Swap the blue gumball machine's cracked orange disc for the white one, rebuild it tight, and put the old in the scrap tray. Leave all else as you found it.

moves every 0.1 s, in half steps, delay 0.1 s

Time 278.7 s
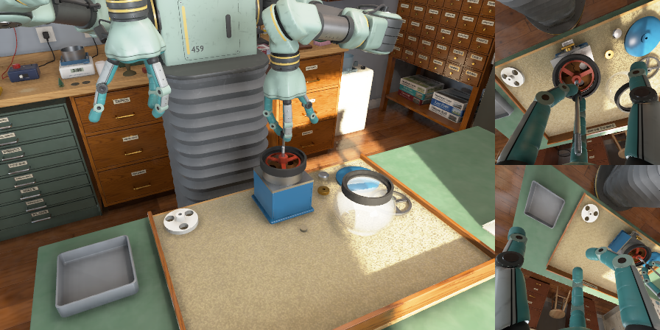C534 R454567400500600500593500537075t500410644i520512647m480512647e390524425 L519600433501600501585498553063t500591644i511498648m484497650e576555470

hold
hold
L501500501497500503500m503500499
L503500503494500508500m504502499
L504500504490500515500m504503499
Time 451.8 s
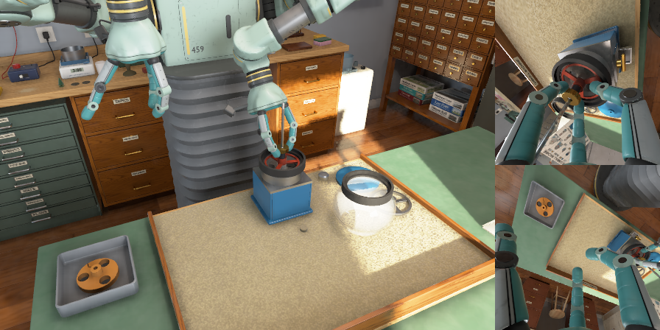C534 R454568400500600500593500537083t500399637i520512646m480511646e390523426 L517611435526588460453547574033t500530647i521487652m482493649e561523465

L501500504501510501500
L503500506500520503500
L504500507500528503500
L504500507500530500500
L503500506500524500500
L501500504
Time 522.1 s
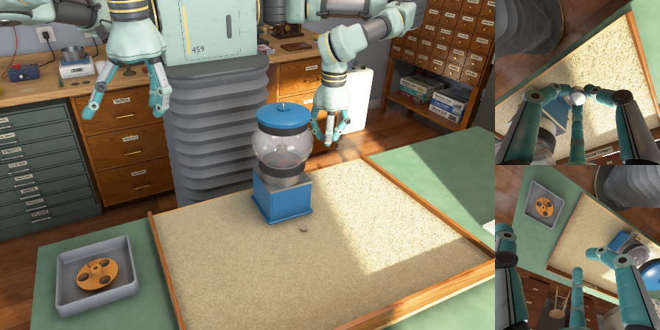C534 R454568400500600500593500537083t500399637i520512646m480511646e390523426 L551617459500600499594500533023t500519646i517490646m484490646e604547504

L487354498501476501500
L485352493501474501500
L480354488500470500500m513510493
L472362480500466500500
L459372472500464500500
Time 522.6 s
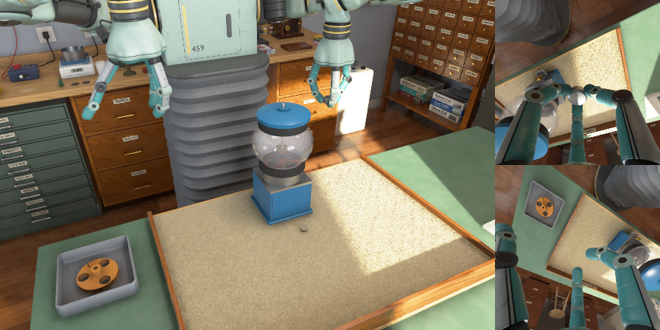C534 R454568400500600500593500537083t500399637i520512646m480511646e390523426 L549589458499600500587501549023t500519646i517490646m484490646e602533504

L446396458500462500500e444432445
L430422445500460500500e435446430
L416452431501460499500
L405474422500460500500
L400492416500460500500
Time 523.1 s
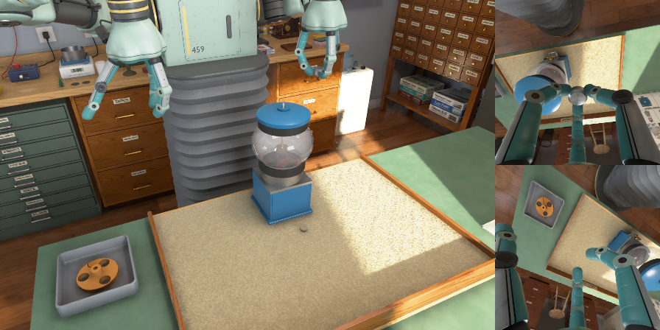C534 R454568400500600500593500537083t500399637i520512646m480511646e390524426 L539570449500600500572500569023t500520646i517490646m483491646e592521494

L401504418500460500500
L413514431500466500500
L433522448499474501500
L459526470
L482524487
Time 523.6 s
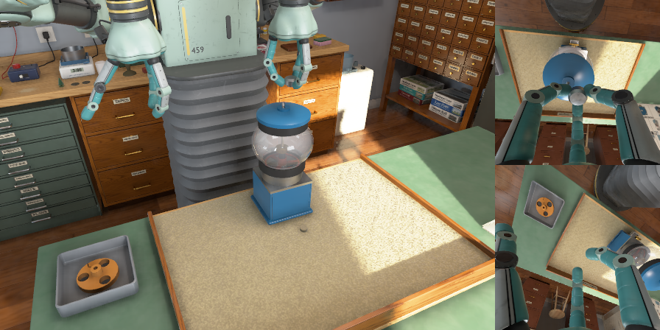C534 R454568400500600500593500537083t500399637i520512646m480511646e390523426 L521571434500600501553499585023t500520646i517490646m483491646e576520476

L494522497t500486493i486511491m513510492
L501516501
L501512501
hold
hold
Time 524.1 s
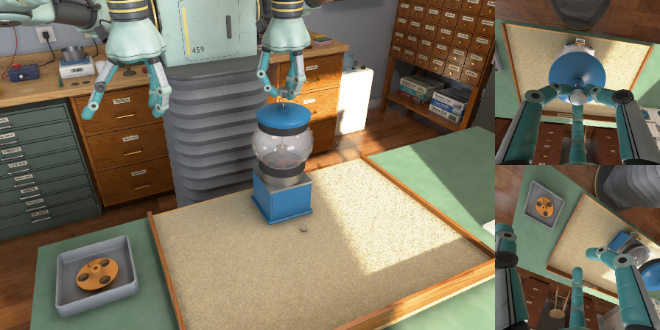C534 R454568400500600500593500537083t500399637i520512646m480511646e390523426 L518575432499600500551500586023t500520646i517491646m483491646e575524474

hold
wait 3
L501498504
L503498506i487512492
hold
L501496504
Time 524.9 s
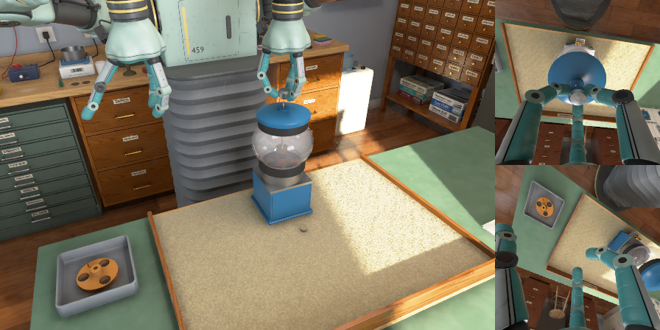C534 R454568400500600500593500537083t500399637i520512646m480511646e390523426 L518576432499600500551500586023t500520646i517491646m483491646e575524474

hold
hold
L496504501
L494510500
L494516500i487511492m512510493
L497518500
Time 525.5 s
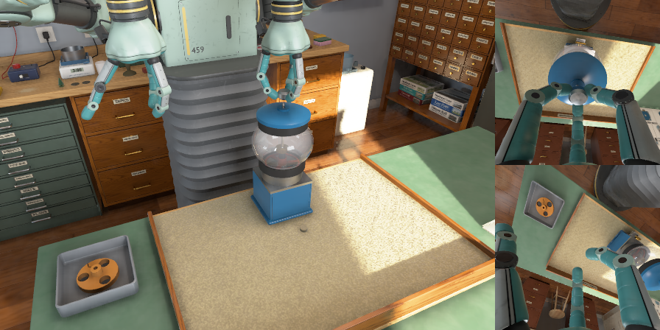C534 R454568400500600500593500537083t500399637i520512646m480511646e390523426 L518577432499600500551500586023t500520646i517492646m483491646e575524473

hold
hold
hold
hold
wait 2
L500502503500542500500t500484492i486511491
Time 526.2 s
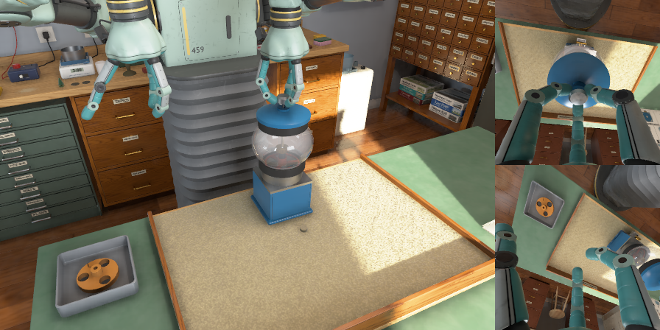C534 R454568400500600500593500537083t500399637i520512646m480511646e390523426 L518579431499600500551500586023t500520646i517492646m483491646e575526473

L500506503499586499500
L500506503499624499500
L500504506500638500500
L501502504500642500500
L501500504500644500500
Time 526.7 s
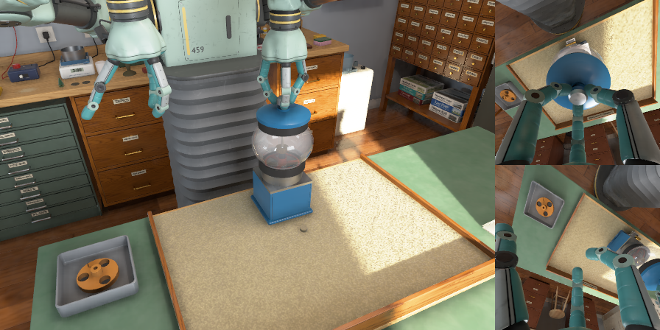C534 R454568400500600500593500537083t500399637i520512646m480511646e390523426 L518580432500600500591500541023t500520646i517491646m483491646e574524473

L501500504500646500500i486512491m513511492
L501502504500646500500
L503500503500646500500
L503500503500646500500
L503500503500646500500
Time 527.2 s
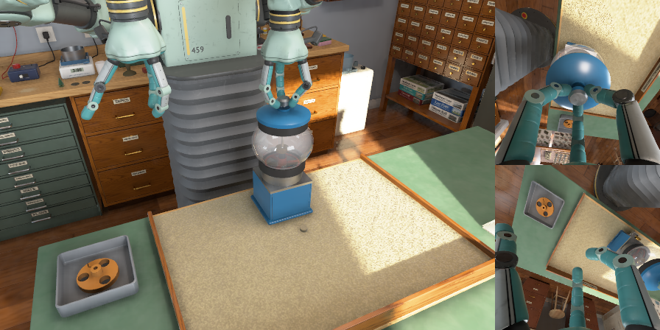C534 R454568400500600500593500537083t500399637i520512646m480511646e390523426 L517580432500600500586500449023t500520646i517491645m483491646e574521474

L501500501500646500500
L501502501500648500500
L503502500500648500500
L503502500499646501500
L503500500500646500500
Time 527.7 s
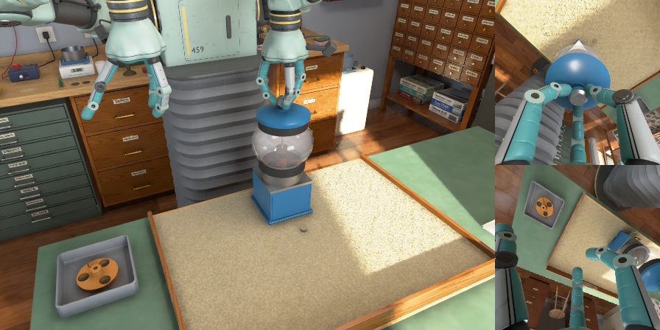C534 R454568400500600500593500537083t500399637i520512646m480511646e390524426 L518580432500600500505500400023t500520646i517491645m483491646e573517475

L501500501500646500500
L501500501500646500500
L501502501500646500500
L500502500500646500500i487514492m514510493
L500502500500648500500
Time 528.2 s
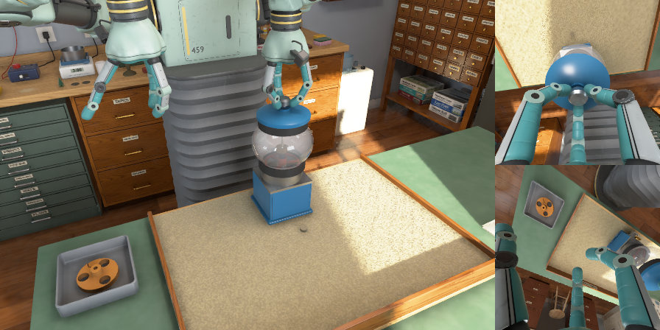C534 R454568400500600500593500537083t500399637i520512646m480511646e390524426 L518580432500600500421500439023t500520646i516490645m482491646e573515476

L500502500500648500500
L499502501500646500500
L499502501500646500500
L499502501500646500500
L499502501500646500500
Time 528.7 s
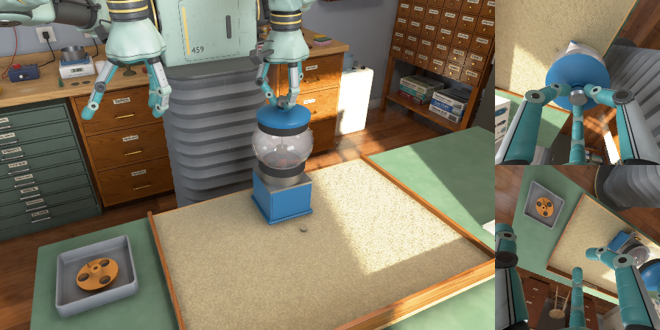C534 R454568400500600500593500537083t500399637i520512646m480511646e390524426 L518580432500600500405500531023t500520646i516491646m482491646e572513476

L499502501500646500500
L499502501500640500500
L499502501500604500500
L499502501500562500500
hold
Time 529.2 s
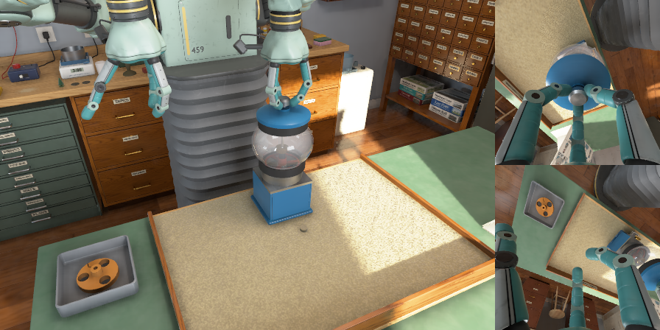C534 R454568400500600500593500537083t500399637i520512646m480511646e390523426 L518580432500600500463500593023t500520646i516491645m483491646e571512477

hold
hold
Li488514491m514509492
Lt500488495i490509494m511507495
L500498503t500496498i497504498m504502498
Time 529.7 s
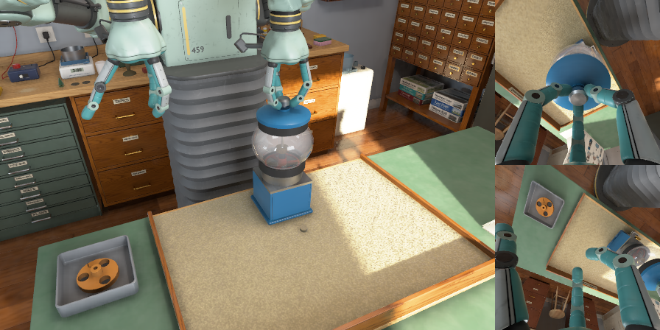C534 R454568400500600500593500537083t500399637i520512646m480511646e390523426 L518580432500600500470500595023t500520646i517491645m483492646e571512477

L499496504500490500500t500501500i500499500m499500500
L499496504500454500500t500502500i502499500m498499500
L500496506500412500500t500503500i503498500m497499500
L501496504499378501500m498499500
L501496504499362501500
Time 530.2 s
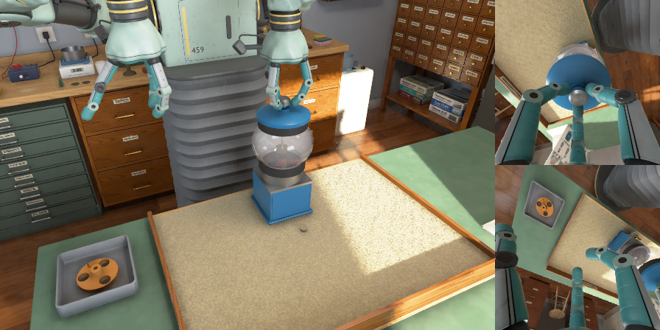C534 R454568400500600500593500537083t500399637i520512646m480511646e390523426 L518580432500600500447500585030t500524646i519490646m480490646e571512477

L501498504499356501500m499499500
L500498503500356500500i502499500m499498500
L501498501500354500500t500501500
L501498501500354500500i502499501
L501498501500354500500i501499501
